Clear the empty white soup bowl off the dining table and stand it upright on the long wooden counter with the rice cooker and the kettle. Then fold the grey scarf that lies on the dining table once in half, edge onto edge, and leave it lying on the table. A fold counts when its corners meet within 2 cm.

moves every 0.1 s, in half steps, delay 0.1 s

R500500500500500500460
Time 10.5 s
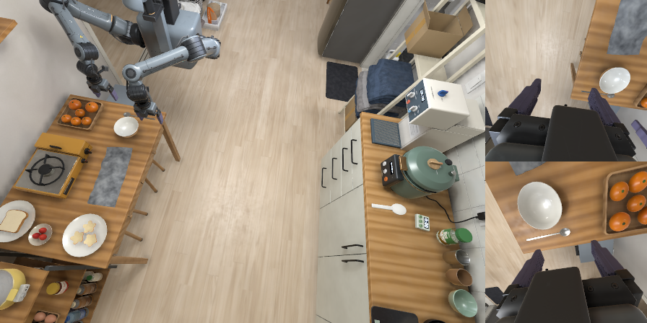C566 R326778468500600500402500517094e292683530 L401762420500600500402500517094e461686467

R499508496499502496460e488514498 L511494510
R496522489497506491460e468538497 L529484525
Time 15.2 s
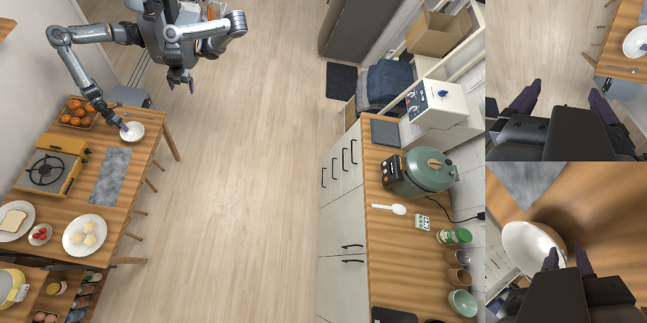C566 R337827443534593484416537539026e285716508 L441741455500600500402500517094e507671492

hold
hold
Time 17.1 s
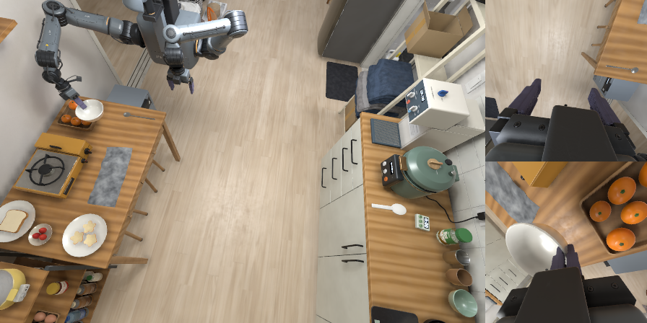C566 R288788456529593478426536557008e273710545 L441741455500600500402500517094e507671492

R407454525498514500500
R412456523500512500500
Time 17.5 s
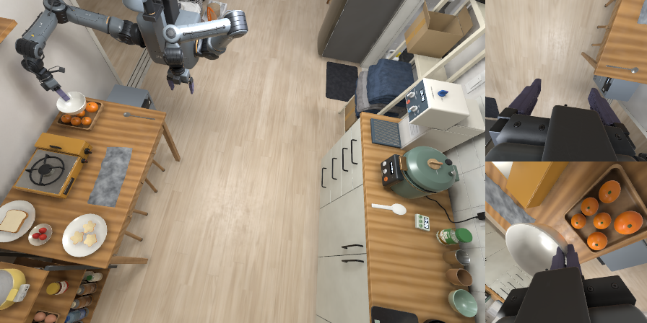C566 R269778462527593475432537563008e273710551 L441741455500600500402500517094e507671492

R460478510500506502500e508478499
R479490503
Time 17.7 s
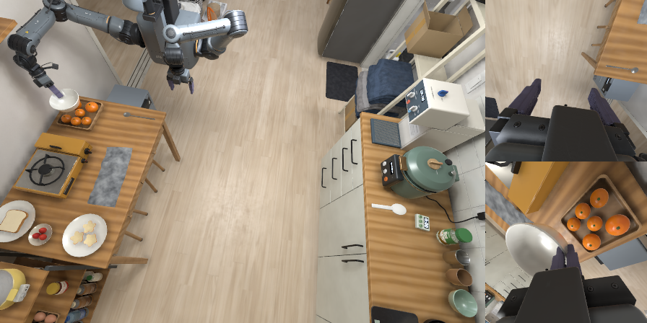C566 R263775464526593475434537565008e274707551 L441740455500600500401500517094e507671492

hold
R498496500
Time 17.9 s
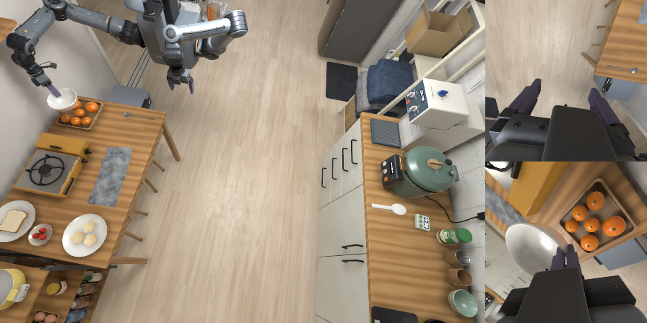C566 R261775464525593474434536566008e274706551 L441741455500600500402500517094e507671492

hold
R500498500498500498500
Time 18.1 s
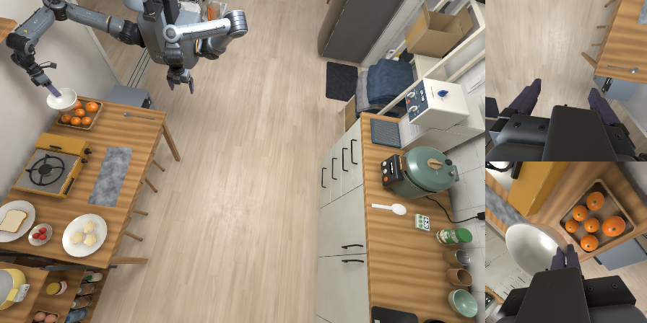C566 R261775464525593474434536566008e274706551 L441740455500600500401500517094e507671492

B501504500
B503512500
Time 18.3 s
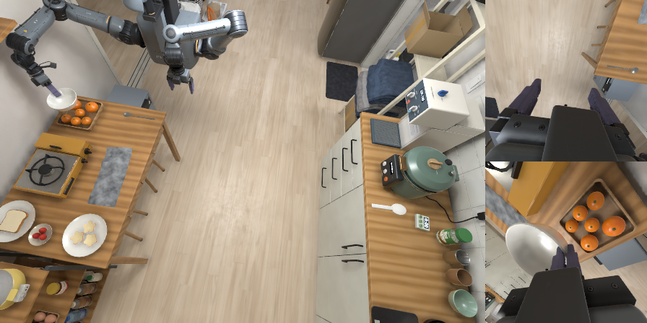C566 R261775464526593474434537566008e274706551 L441741455500600500402500517094e507671492

B504521500
B506529500
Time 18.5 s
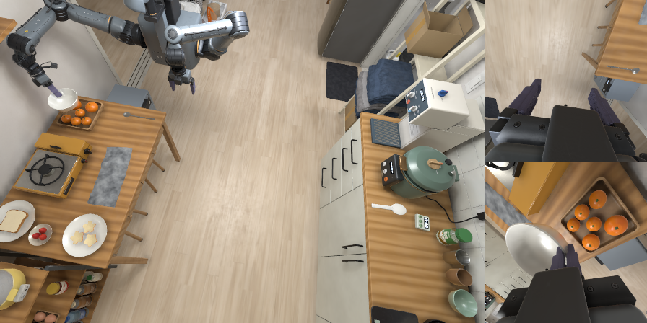C566 R264775463526593474434537566008e276706550 L444741454500600500402500517094e509671491

B508536500
B509543500
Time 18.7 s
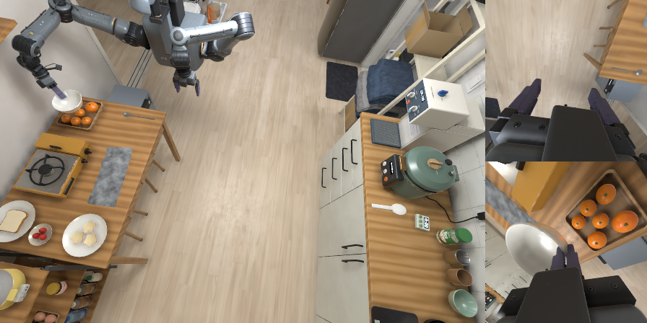C566 R271775460526593474434537566008e282706548 L451741451500600500402500517094e515671489

B510549500
B512554500
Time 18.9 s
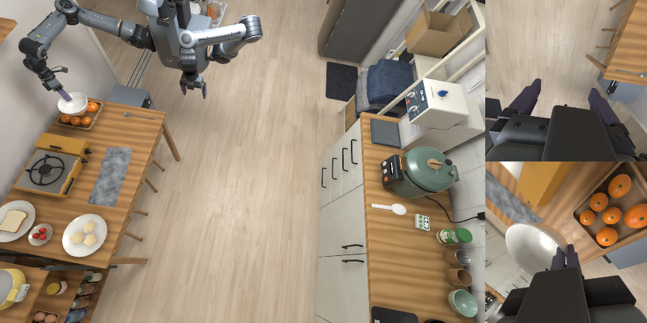C566 R281775456526593474434537566008e291706544 L460741447500600500402500517094e524671486

B513558500
B513562499
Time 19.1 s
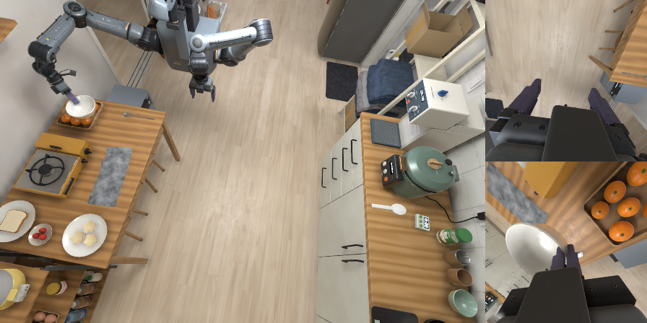C566 R292775451526593474434537566008e302706540 L472741442500600500402500517094e536671481

B514565499
B514566500
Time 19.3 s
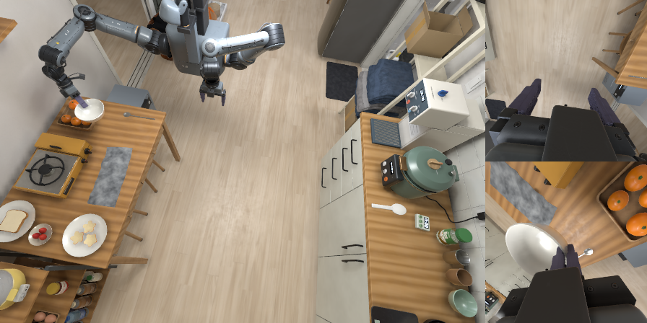C566 R306775446526593474434537566008e315706534 L486741437500600500402500517094e549671476

B514566500
B514566500
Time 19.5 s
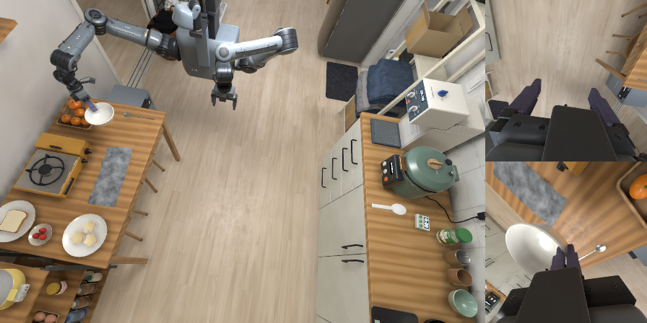C566 R320775440526593474434537566008e330706529 L500740431500600500402500517094e563671470

B514565500
R500498498 B513562500
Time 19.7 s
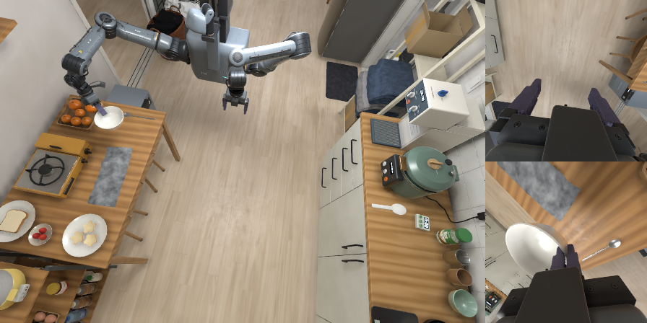C566 R334775435526593474434537566008e344706523 L514741425500600500402500517094e577671464

B512557500
B512553500
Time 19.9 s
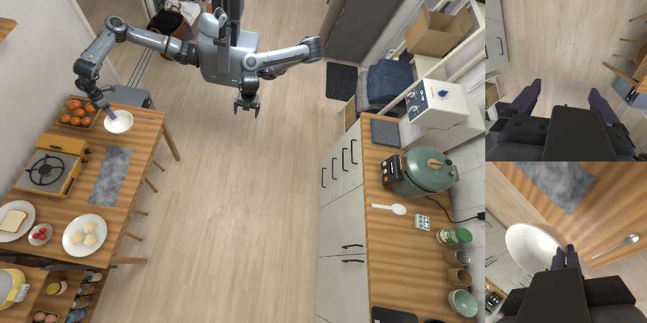C566 R347775429526593474434537566008e357706518 L527740420500600500402500517094e590671459

B511547500
B509541500
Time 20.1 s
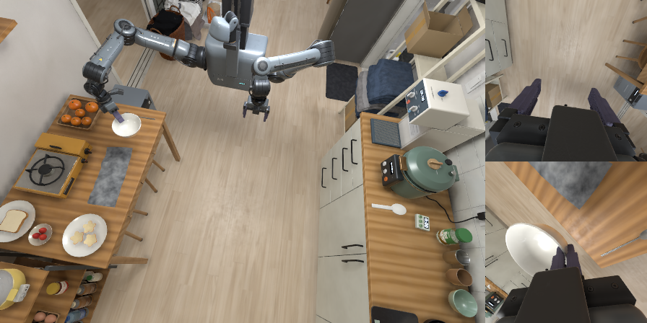C566 R358775425526593474434537566008e369706513 L538741415500600500402500517094e602671454

B507534500
B505527499
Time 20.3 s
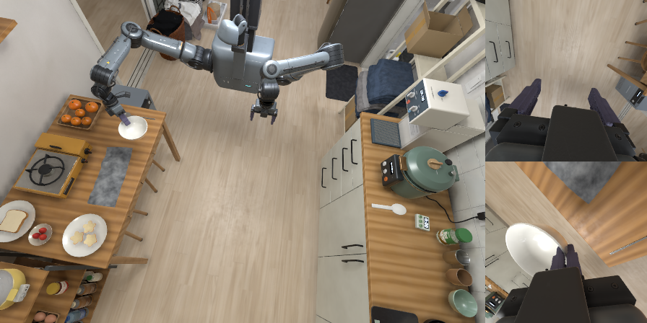C566 R366775421526593474434537566008e377706509 L546740412500600500402500517094e611671450

B504519499
B503511500
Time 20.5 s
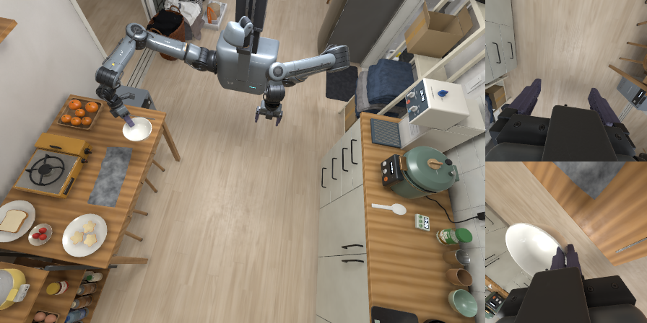C566 R372775419526593474434537566008e384706507 L551740410500600500402500518094e617671448

B501503502
B502500505
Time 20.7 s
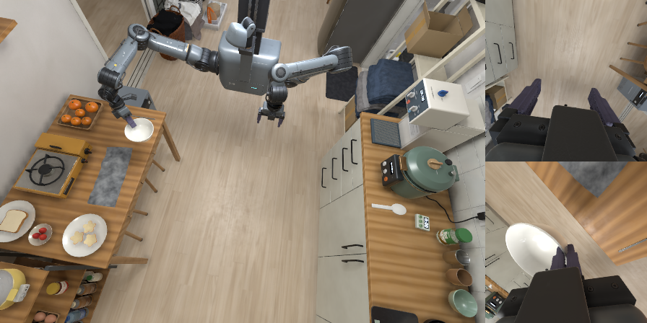C566 R373775418526593474434537566008e386706506 L553740409500600500402500517094e619671446

B506501511
B511503518
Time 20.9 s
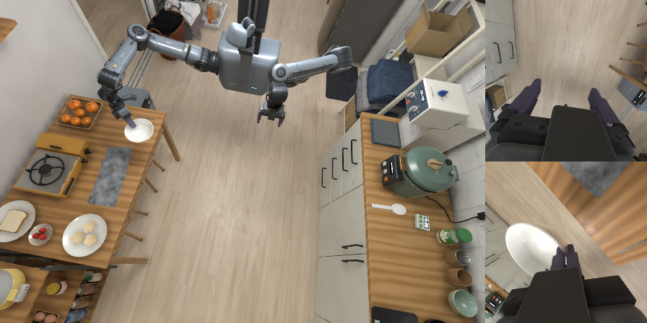C566 R374775417526593474434536565008e386706505 L553741409500600500401500516094e619671447

B514505525
B517506532
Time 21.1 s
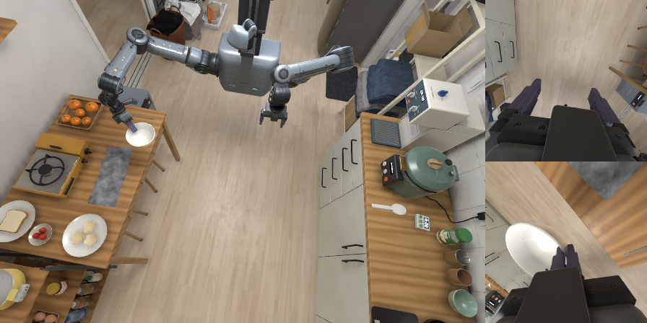C566 R377775409527593475432537563008e386706499 L557741407500600500401500513094e621671447

B521507538
B524507544
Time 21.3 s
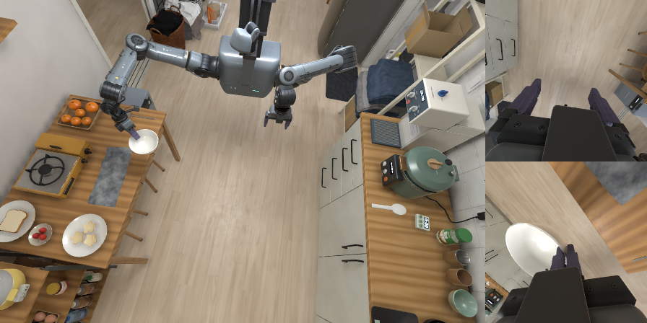C566 R383775397528593477428537559008e388706488 L563741405500600500400500508094e625671448

B527508549
B529510554
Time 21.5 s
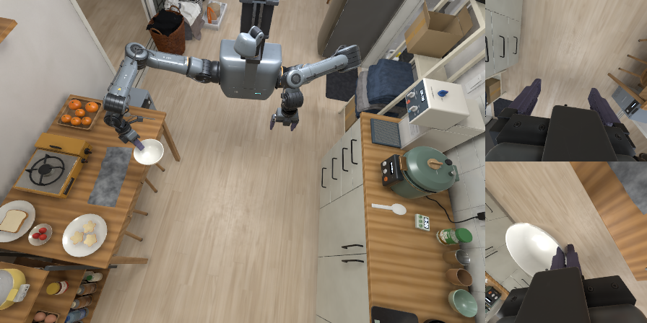C566 R392775381530593479424537554008e390706473 L571741402500600500400500501094e629671449

B532511559
B534511564
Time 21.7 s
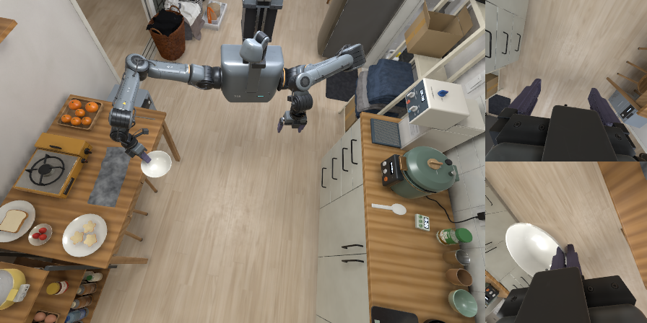C566 R409775358532593482419537545008e397706445 L584741398500600500401500490094e638671452

B536512568
B538513572
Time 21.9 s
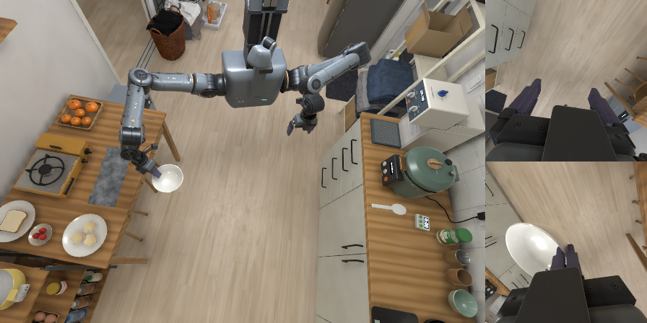C566 R421775342533593485415536539008e401706434 L593741397500600500402500482094e641671454

B540514575
B542515577
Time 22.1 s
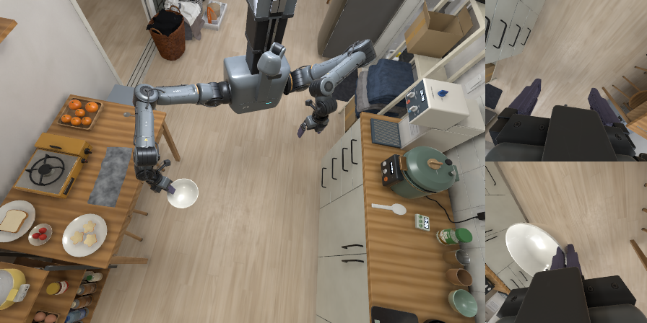C566 R442775322535593489411536529008e411706411 L607741396500600500404500471094e647671458

B543515579
B543515581
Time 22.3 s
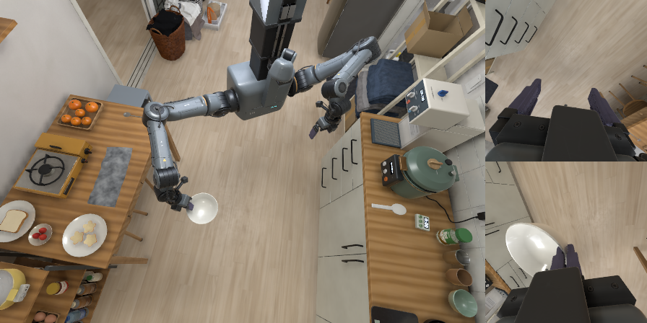C566 R467775303536593493409536518008e425706389 L621741396500600500409500459094e654671463

B543515582
B544515582
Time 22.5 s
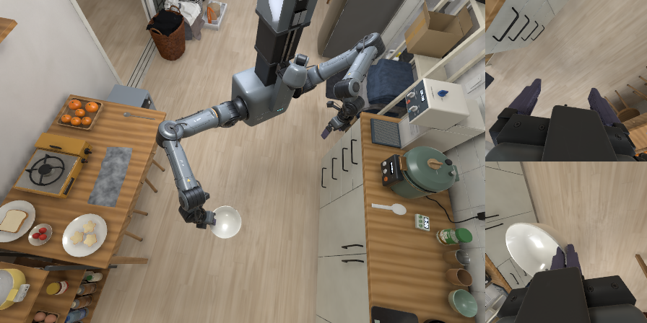C566 R495775287536593498407536506008e443706366 L636741399500600500415500448094e660671469

B544516582
B543516581
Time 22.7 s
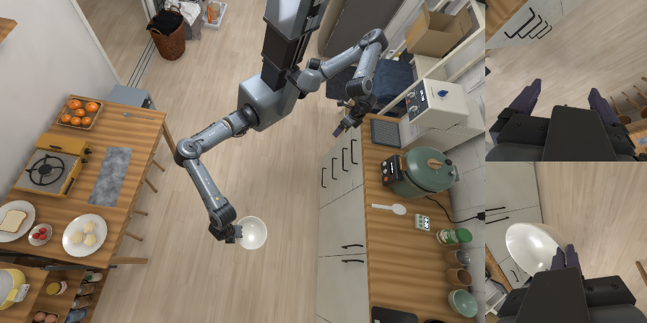C566 R525775274536593502407536494008e463706346 L651741403500600500422500437094e665671476

B543515580
B542514579
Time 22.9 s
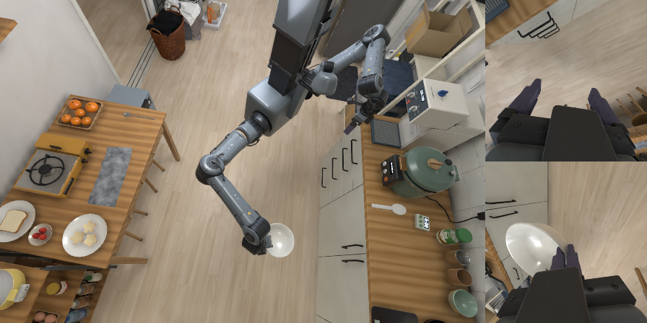C566 R556775266536593507409536482008e486706330 L665741410500600500430500428094e670671484

B540514576
B539513573
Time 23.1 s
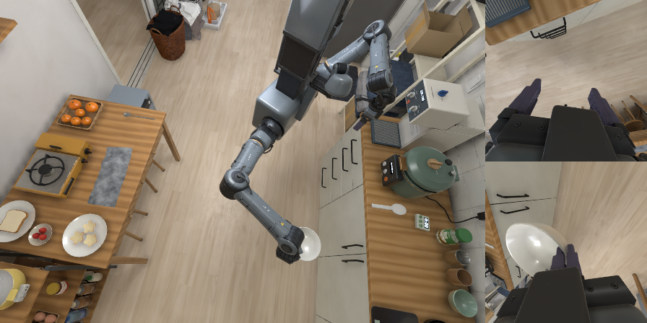C566 R587775261535593511411536471008e510706316 L677741417500600500440500420094e673671492

B537512569
B535512566
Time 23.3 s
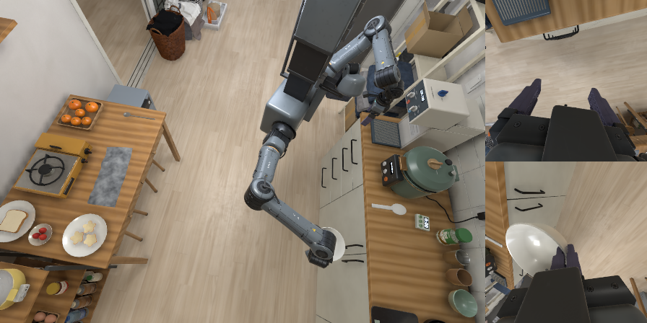C566 R616775261533593515415536462008e533706306 L687741426500600500449500414094e675671500

B533511561
B531510557
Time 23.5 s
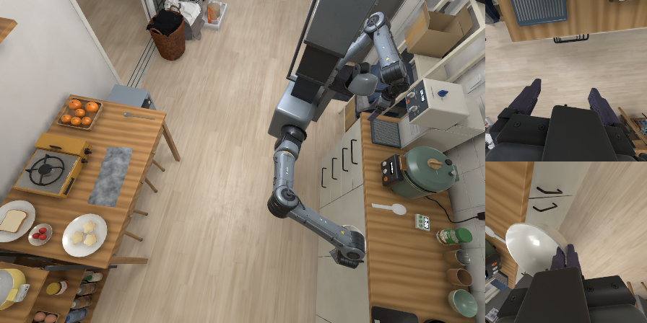C566 R641775263531593518419536453008e555706299 L696741434500600500458500409094e676671507

B528509551
B525508546
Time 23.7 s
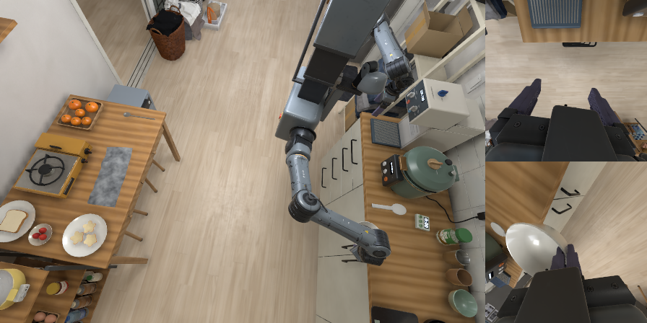C566 R663775267530593521424536446008e575706295 L703740442500600500466500406094e677671513

R498498500500500498500 B522507540
B518505534
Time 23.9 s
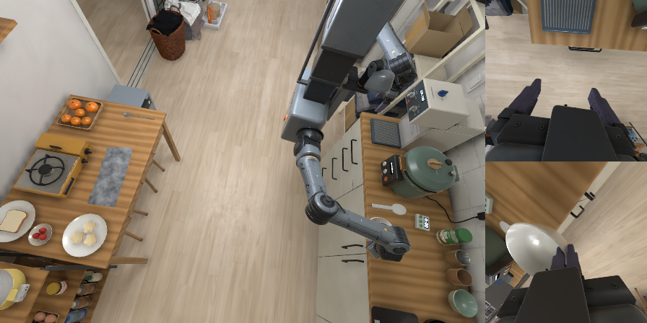C566 R680775271528593523428536441008e591706293 L707740449500600500473500404094e677671518

B515504528
B512503522
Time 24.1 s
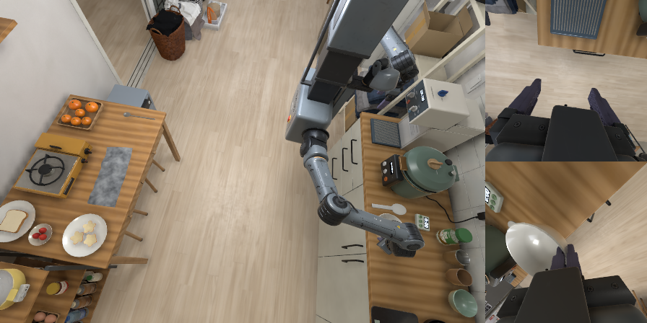C566 R692775275527593524431537438008e603706293 L711740454500600500477500403094e677671522

B508502515
B504501508
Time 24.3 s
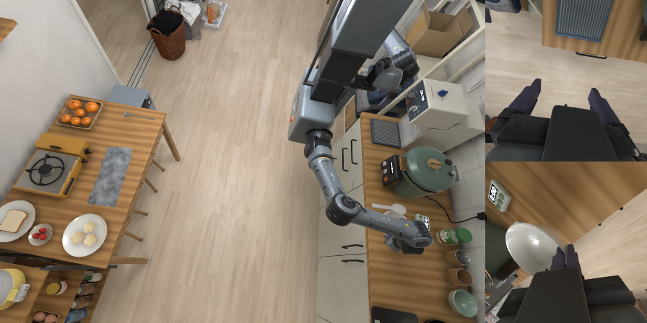C566 R699775278527593525433537436008e611706293 L712740457500600500480500402094e676671524

hold
hold
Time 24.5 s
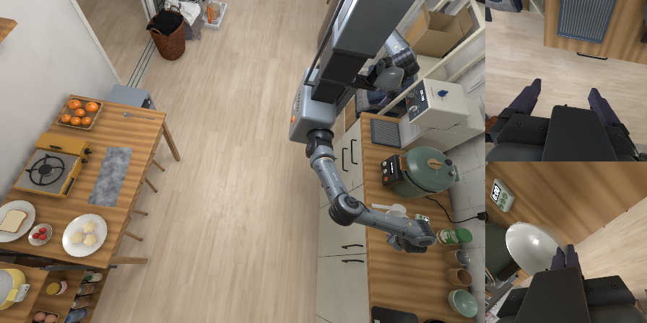C566 R701775278526593525433537435008e614706293 L713741458500600500481500402094e676671525

hold
hold
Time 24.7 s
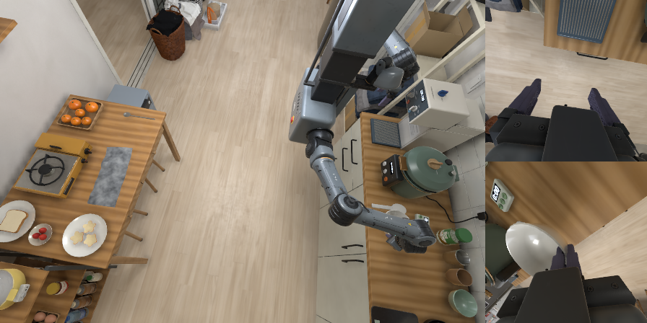C566 R701775278527593525433537435008e614706293 L713741458500600500481500402094e676671525

hold
R516508488
R536520477
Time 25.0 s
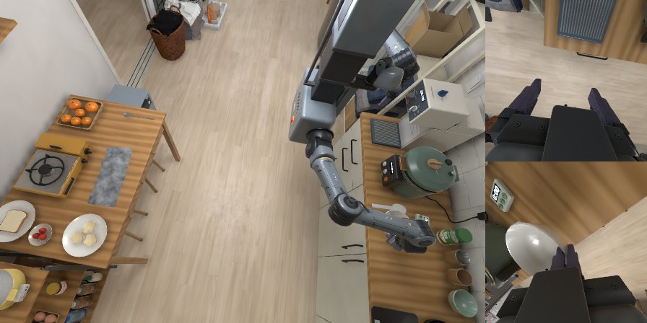C566 R701775278527593525433537435008e614706293 L713741458500600500481500402094e676671525

R554530466500498500500
R563536459
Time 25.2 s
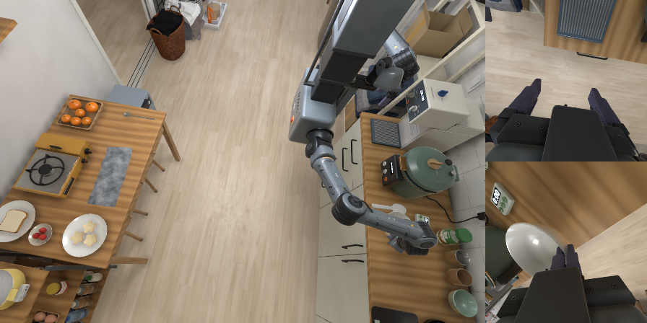C566 R705777276526593526433537435008e619705293 L713741458500600500481500402094e676671525

R556542462
R543544470500498498500
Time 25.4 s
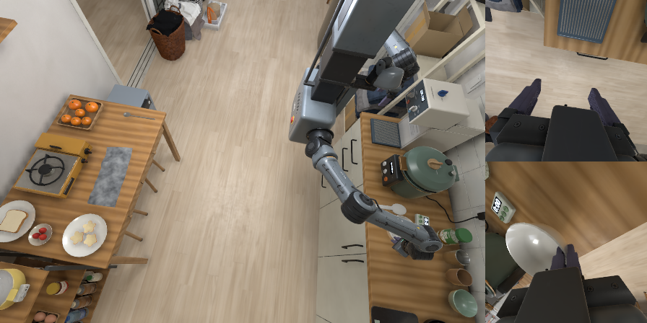C566 R712781271526593526434536434008e629705295 L713741458500600500481500402094e676671525

R523540483
R507532493
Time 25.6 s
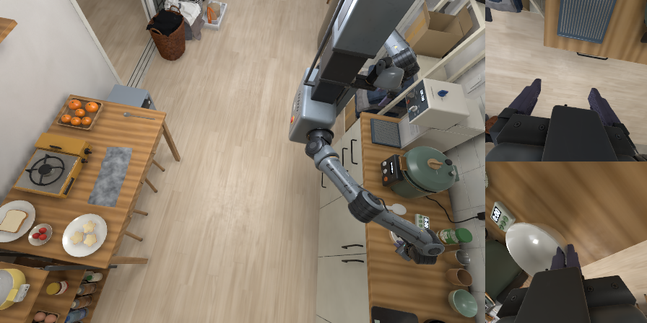C566 R717786268526593526434537434008e636707296 L713741458500600500481500402094e676671525

R500516498
hold
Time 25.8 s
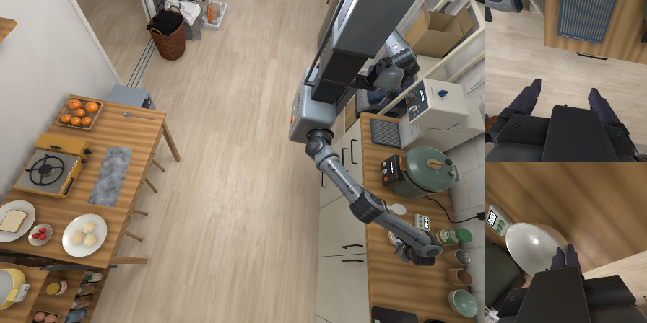C566 R718790267526593526435537434008e637709296 L713741458500600500481500402094e676671525

hold
hold
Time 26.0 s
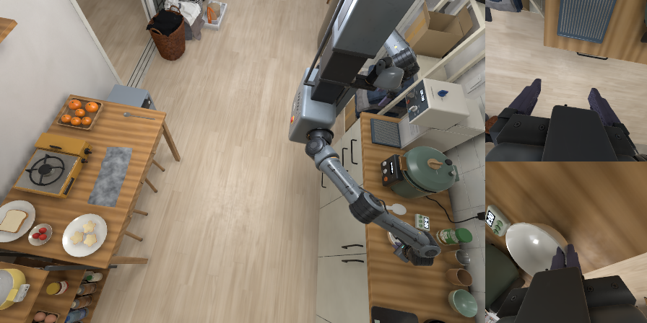C566 R718791267526593526435537434008e637709295 L713741458500600500481500402094e676671525

hold
R500512500
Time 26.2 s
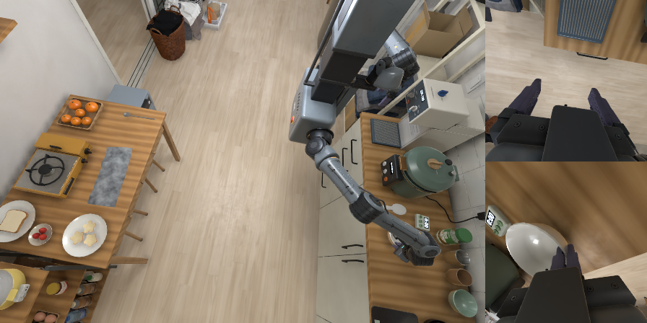C566 R717791267526593526435537434008e637709295 L713741458500600500481500402094e676671525

R500524500
R500528500
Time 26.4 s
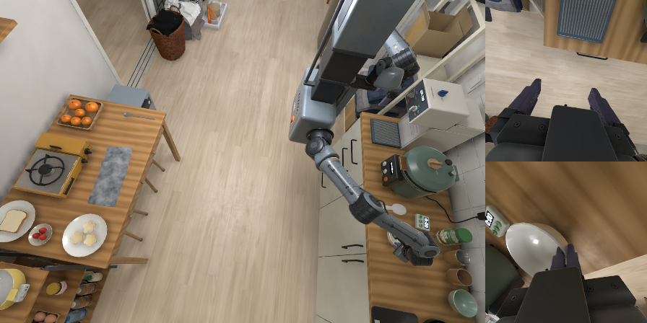C566 R717793267526593526434536434008e637710295 L713741458500600500481500402094e676671525

R502522500
R500512500
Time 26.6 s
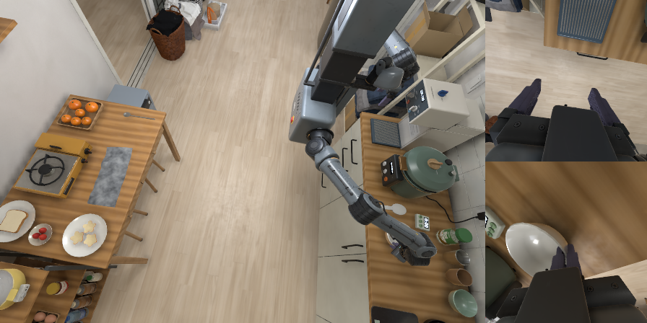C566 R718796267526593526435537434008e637711295 L713741458500600500481500402094e676671525

hold
hold
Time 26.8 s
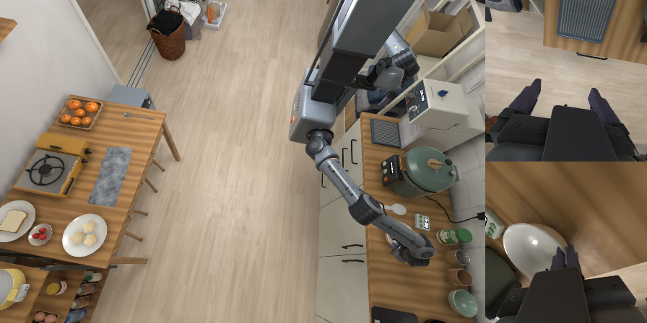C566 R717796267526593527435537434008e637712294 L713741458500600500481500402094e676671525

hold
R502506502500502502528
hold
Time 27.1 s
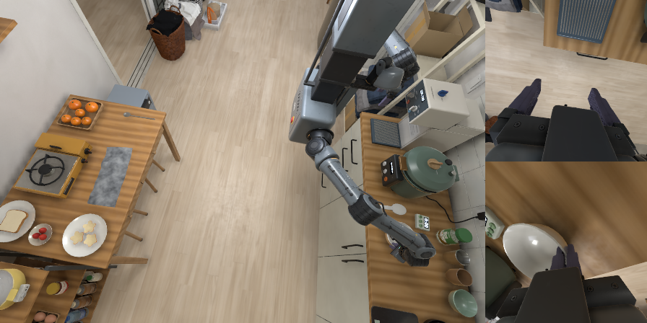C566 R717796267526593526435537434008e637712294 L713741458500600500481500402094e676671525

R502506502498500500500
R500506502
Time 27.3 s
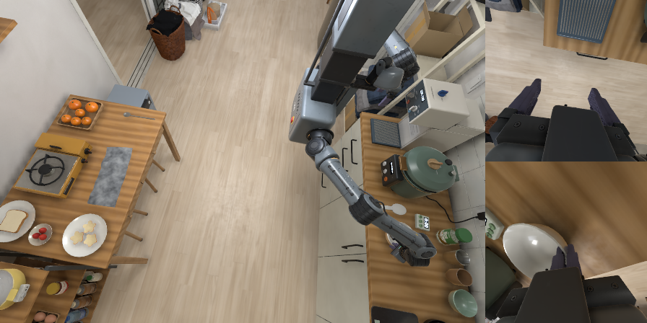C566 R718796267526593526434537435012e638712295 L713741458500600500481500402094e676671525

hold
hold
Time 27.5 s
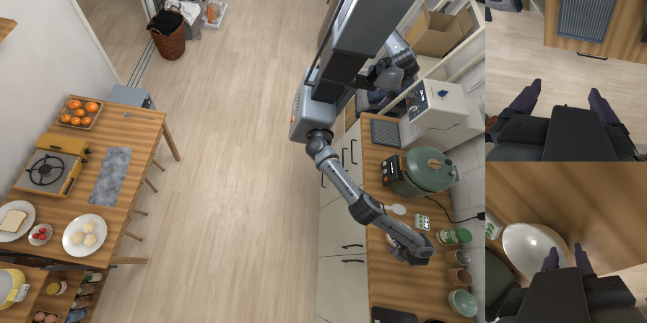C566 R718797268526593526434537434036e637712294 L713741458500600500481500402094e676671525

R499488496
R491468491
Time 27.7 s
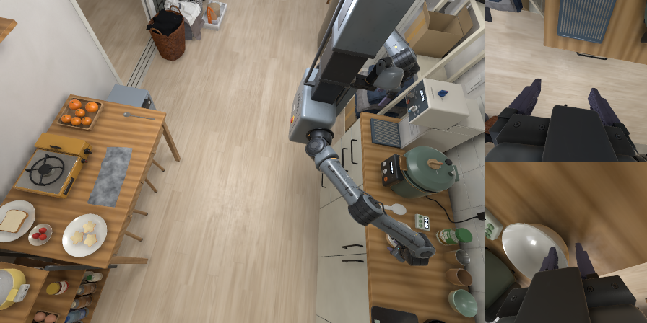C566 R718797267526593526434537434036e637712294 L713741458500600500481500402094e676671525

R486446486500498500489
R481432481500494500500
